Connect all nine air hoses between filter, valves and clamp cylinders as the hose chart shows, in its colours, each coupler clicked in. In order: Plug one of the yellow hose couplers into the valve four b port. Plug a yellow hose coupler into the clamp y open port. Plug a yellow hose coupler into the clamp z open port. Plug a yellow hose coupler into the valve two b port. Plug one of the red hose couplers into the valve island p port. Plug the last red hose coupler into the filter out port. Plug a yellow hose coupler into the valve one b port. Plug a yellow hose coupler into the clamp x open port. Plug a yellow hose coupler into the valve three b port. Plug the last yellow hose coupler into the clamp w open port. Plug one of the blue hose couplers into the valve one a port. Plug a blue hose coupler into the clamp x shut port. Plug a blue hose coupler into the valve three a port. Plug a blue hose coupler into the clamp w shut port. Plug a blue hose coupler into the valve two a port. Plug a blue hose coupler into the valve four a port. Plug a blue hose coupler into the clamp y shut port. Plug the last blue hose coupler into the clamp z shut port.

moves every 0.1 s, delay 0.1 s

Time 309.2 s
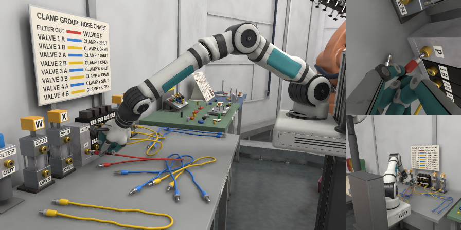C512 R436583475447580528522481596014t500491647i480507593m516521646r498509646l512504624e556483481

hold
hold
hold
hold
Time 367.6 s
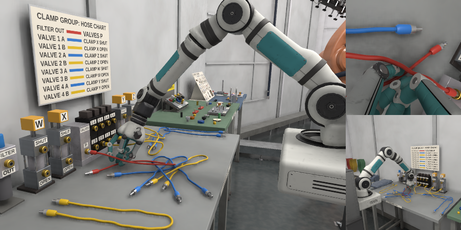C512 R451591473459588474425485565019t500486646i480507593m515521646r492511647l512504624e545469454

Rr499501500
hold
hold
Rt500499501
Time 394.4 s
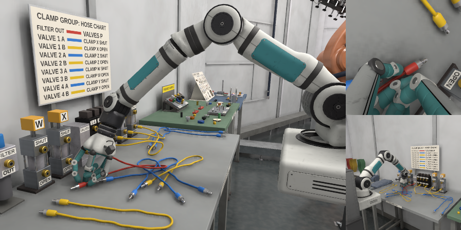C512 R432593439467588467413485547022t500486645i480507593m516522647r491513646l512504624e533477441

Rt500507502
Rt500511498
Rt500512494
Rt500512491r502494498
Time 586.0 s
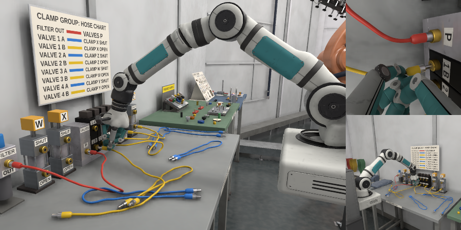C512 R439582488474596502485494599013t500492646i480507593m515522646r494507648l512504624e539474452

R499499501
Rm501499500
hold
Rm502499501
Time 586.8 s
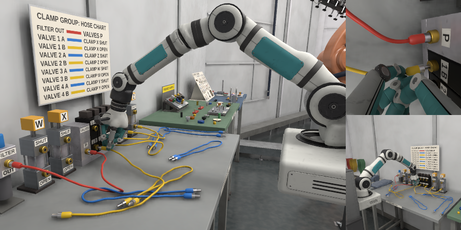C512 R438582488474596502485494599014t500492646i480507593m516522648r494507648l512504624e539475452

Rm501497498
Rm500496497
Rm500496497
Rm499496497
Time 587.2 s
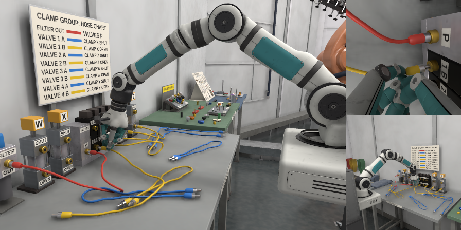C512 R438582488474596502485494599013t500492646i480507593m516522646r494507648l512504624e539475452

Rm499497499
Rm499498501
R501499501m499499503
hold
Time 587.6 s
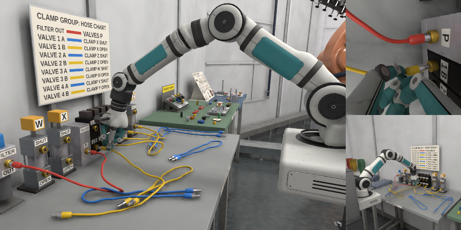C512 R438582488473596502485494599010t500493646i480507593m515519646r495506647l512504624e539475452

Rm500502501
Rm501502500
hold
hold
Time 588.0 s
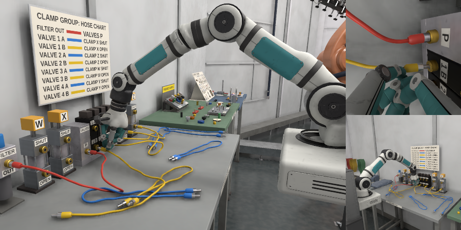C512 R438582488474596502485494599010t500493645i480507593m515521647r495506647l512504624e539475452

hold
hold
hold
hold
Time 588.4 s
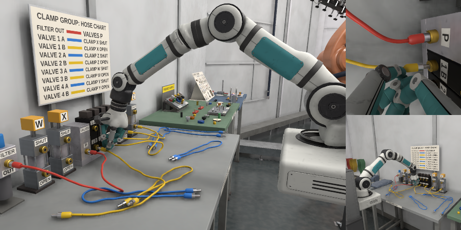C512 R438582488474596502485494599011t500493645i480507593m516521647r495506647l512504624e539475452

hold
hold
hold
hold
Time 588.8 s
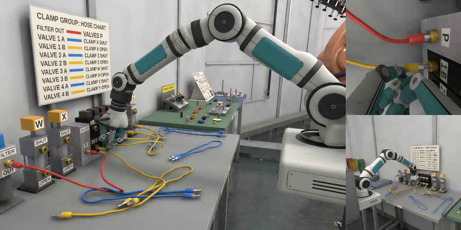C512 R438582488474596502485494599011t500493645i480507593m516521647r495506647l512504624e539475452

hold
hold
hold
hold
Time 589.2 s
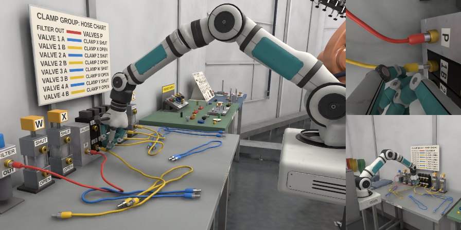C512 R438582488474596502485494599011t500493645i480507593m516521647r495506647l512504624e539475452

hold
hold
R500499500
R499498501
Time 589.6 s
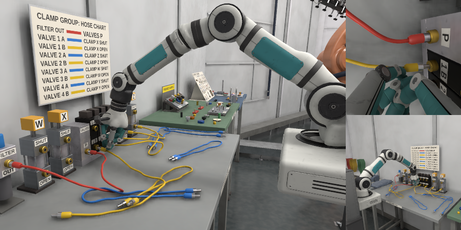C512 R438582488474596502485494599011t500493645i480507593m516521647r495506647l512504624e538475452

R499498501
R499499501
R499499501
R499498501
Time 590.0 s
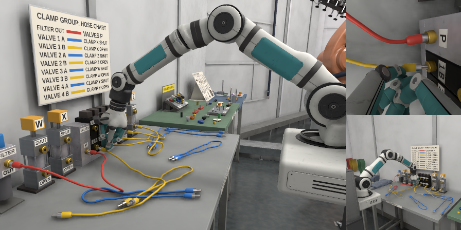C512 R437582488474596502485494599011t500493645i480507593m516521647r495506647l512504624e538475452

hold
R501499501
hold
hold
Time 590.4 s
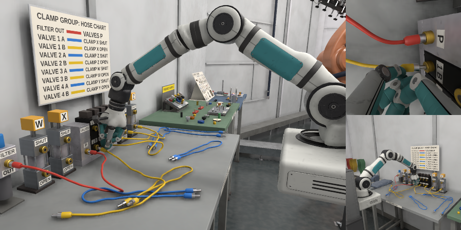C512 R437582488474596502485494599011t500493645i480507593m516521647r495506647l512504624e538476452

Rt500491501m500500499r495507501
hold
Rt500494500
Rt500500498r496506500
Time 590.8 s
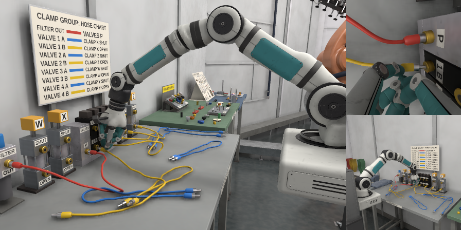C512 R437582488474596502485494599020t500486646i480507593m516521646r492511648l512504624e538476452

Rr498504499
Rt500500499r499502499
hold
Rt500499501
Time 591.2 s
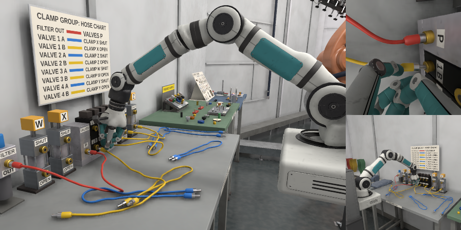C512 R437582488474596502485494599022t500487644i480507593m516521646r489514647l512504624e538476452

Rt500498502
Rt500498502
hold
Rt500499501
hold
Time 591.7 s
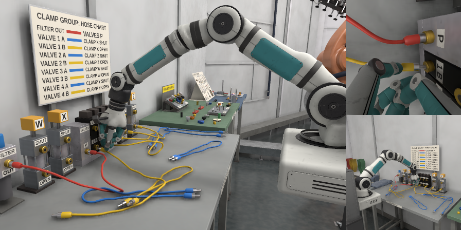C512 R437582488474596502485494599024t500484646i480507593m516521646r489514647l512504624e538476452

hold
hold
hold
hold
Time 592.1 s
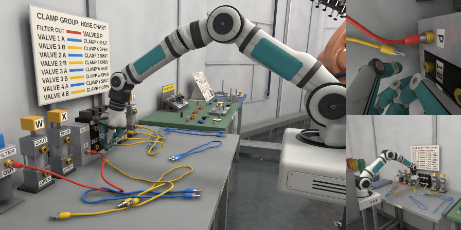C512 R437582488474596502485494599024t500484647i480507593m516521646r489514647l512504624e538476452

hold
hold
hold
hold
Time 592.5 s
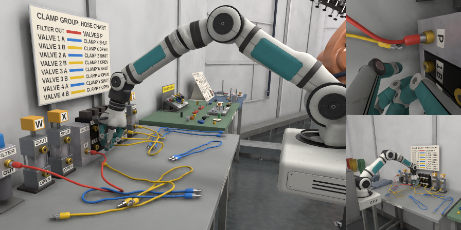C512 R437582488474596502485494599024t500484647i480507593m516521646r489514647l512504624e538476452

hold
R504499499500501501500
R507498497501503502500
R511497495501505504500
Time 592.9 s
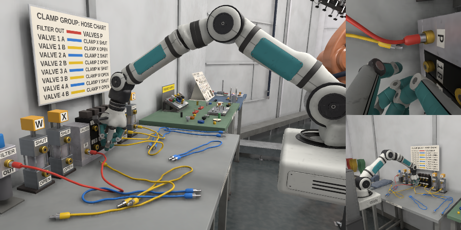C512 R437582488473596502486494599024t500484647i480507593m516521646r489514647l512504624e539474451

R515496494502507505500
R518496493503508506500
R518496492503509506500
R517498490502509506500
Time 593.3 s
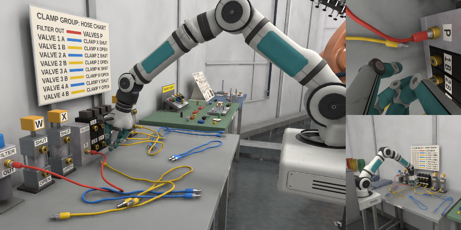C512 R442581486467594508496490599024t500484647i480507593m516521646r489514647l512504624e544468448

R514499488502509505500
R511500486502508503500
R509502485502508502500
R508504483501508502500
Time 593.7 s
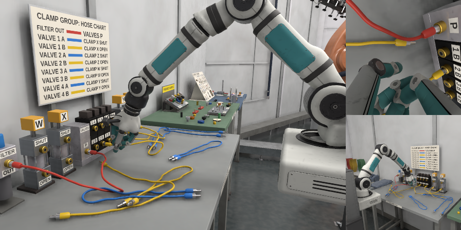C512 R448581480462591517512487598024t500484647i480507593m516521646r489514647l512504624e549461442

R508504483501508502500
R508503483501508502500
R508503483501509502500
R508503483500509502500
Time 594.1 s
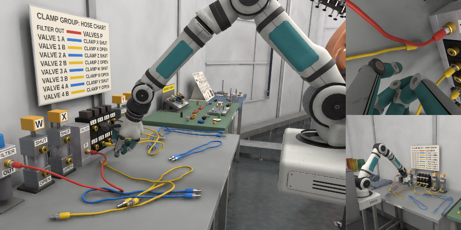C512 R451583472461589523524486596024t500484647i480507593m516521646r489514647l512504624e550459438

R507503484500508501500
R506504487501506501500
R505506488501504501500
R503507491500503501500
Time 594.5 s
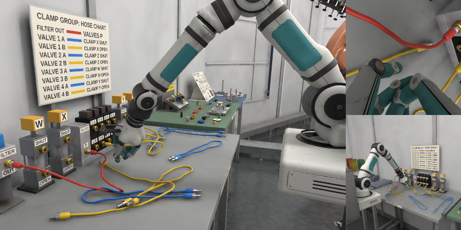C512 R454585465462588528534485593024t500484647i480507593m516521646r489514647l512504624e550459434

R502507493500503500500
R502507494
R501506494500501500500
R501504496
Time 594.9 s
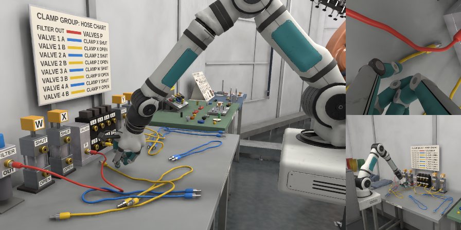C512 R454588462463588530537485591024t500484647i480507593m516521646r489514647l512504624e548460433

R501502498500501500500
hold
hold
hold
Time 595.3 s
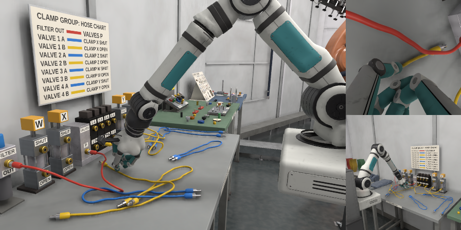C512 R454590461464588530539485591024t500484647i480507593m516521646r489514647l512504624e547461432

R501500501
R501502501
R501504501499500500500
R501506501
R500505502
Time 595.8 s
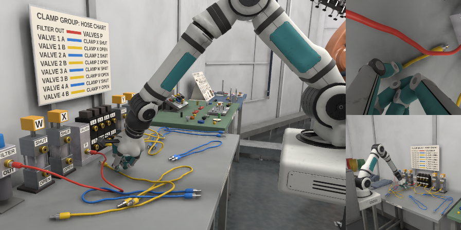C512 R454592461464588529539486591024t500484647i480507593m516521646r489514647l512504624e546462433

R499504503
R498501506
R498500508
R497499508
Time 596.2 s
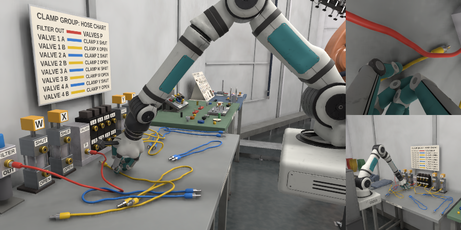C512 R453593464464588529539486591024t500484647i480507593m516521646r489514647l512504624e544463434

R497499508r500501500
R497499509
R498499510
R499499510t500500499
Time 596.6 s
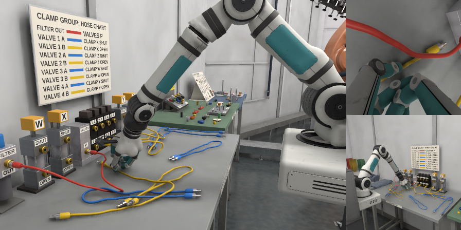C512 R451593467464589529539486591024t500484647i480507593m516521646r490515647l512504624e544464436

R500499510t500501498
R501499510
R501499510t500500501
R501499510
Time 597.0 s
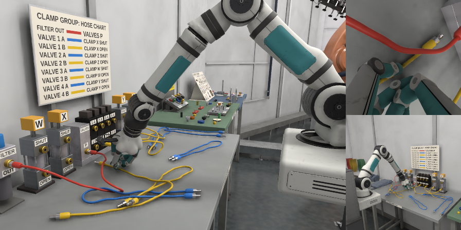C512 R451593471464589529539486591024t500485645i480507593m516521646r489515647l512504624e543464437

R501499510t500499501
R501499510
R501499510
R501499510
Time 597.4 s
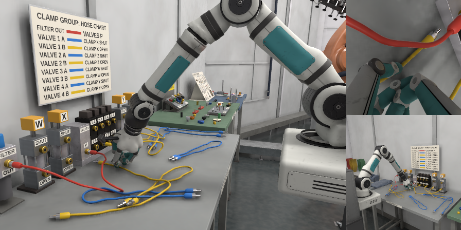C512 R451593475464589529539486591024t500484646i480507593m516521646r489515647l512504624e543465439

R501500510
R501500508
R501499506
hold
